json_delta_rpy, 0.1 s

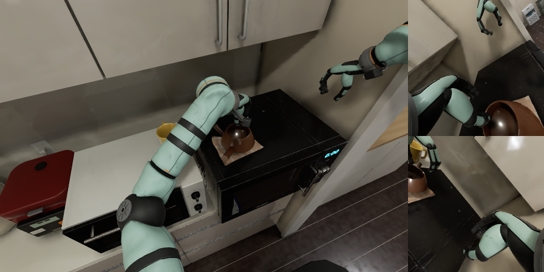R 471 -324 171, 0 0 -100, 100 9 0, 30, tips 13 18 104, 18 60 105, 3 60 105. L 538 -66 122, 13 -18 -98, -56 80 -22, 40, tips 13 -13 104, 17 -65 105, 3 -65 106. Camera 149 180 507, 67 -20 -71, -35 -93 -7

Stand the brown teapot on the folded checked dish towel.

{"left": {"position": {"x": -10.2, "y": 14.6, "z": 18.6}}}
